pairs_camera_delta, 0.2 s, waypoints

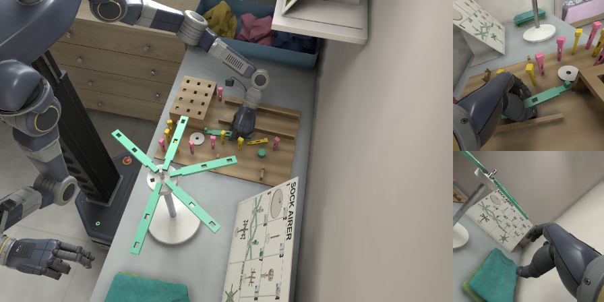R -357 267 814, 54 57 62, 84 -28 -46, 70, tips 15 4 125, 24 89 126, 6 89 125, -10 40 66, -21 39 60. L 18 -67 1311, -39 44 81, 8 -86 51, 16, tips 15 -25 124, 15 -68 125, 6 -44 74, -10 -41 66, -21 -39 60. Base. Camera 1893, 3 -51 -86

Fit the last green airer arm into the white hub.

R: position x=+0 y=+0 z=+0 grip=+1 thumb thumb_x=+0 thumb_y=+0 thumb_z=+0 index index_x=+0 index_y=+0 index_z=+0 middle middle_x=+0 middle_y=+0 middle_z=+0 ring ring_x=+0 ring_y=+0 ring_z=+0 little little_x=+0 little_y=+0 little_z=+0 | L: position x=+0 y=+1 z=-2 grip=-1 thumb thumb_x=+0 thumb_y=+0 thumb_z=+0 index index_x=+0 index_y=+0 index_z=+0 middle middle_x=+0 middle_y=+0 middle_z=+0 ring ring_x=+0 ring_y=+0 ring_z=+0 little little_x=+0 little_y=+0 little_z=+0 | base forward=+0 left=+0 turn_left=+0.0
